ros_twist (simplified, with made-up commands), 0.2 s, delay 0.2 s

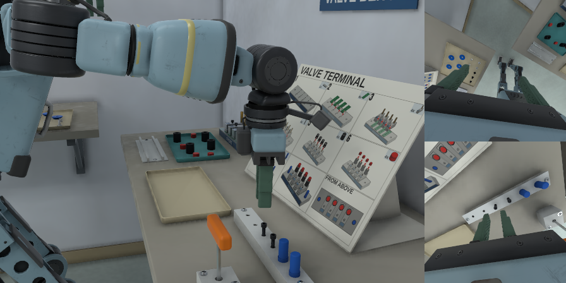R 319 -675 96, 0 1 -100, -50 -86 -1, 24. L 330 279 390, 0 0 -100, 0 -100 0, 110. Base. Camera -84 -1206 381, 48 83 -28, 87 -50 -1

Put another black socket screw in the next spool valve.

right_twist: {linear: {x: -0.001, y: 0.000, z: -0.003}, angular: {x: 0.00, y: 0.00, z: 0.00}}
right_gripper: {position: 0.024}
left_twist: {linear: {x: 0.000, y: 0.000, z: 0.000}, angular: {x: 0.00, y: 0.00, z: 0.00}}
left_gripper: {position: 0.110}
cmd_vel: {linear: {x: 0.000, y: 0.000}, angular: {z: 0.00}}
